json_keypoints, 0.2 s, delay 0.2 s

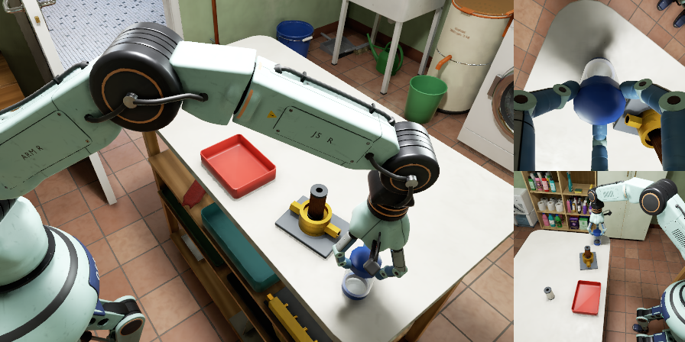R 500 -369 112, -1 1 -100, -12 99 1, 48, tips 0 -32 146, 27 17 146, -28 17 145. Camera 137 -587 720, 37 60 -71, 85 -53 -1
{"arm": {"points": [501.9, -370.4, 232.5, 504.2, -403.4, 112.1, 496.1, -335.4, 112.8], "thumb": [0.0, -31.9, 145.8], "index": [27.4, 16.8, 145.8], "middle": [-28.1, 16.7, 145.4]}}

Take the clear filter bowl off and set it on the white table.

{"arm": {"points": [500.2, -369.4, 222.4, 502.5, -395.8, 102.3, 496.1, -342.1, 102.5], "thumb": [0.0, -2.1, 131.8], "index": [-7.9, -4.6, 123.8], "middle": [5.9, -4.4, 124.4]}}
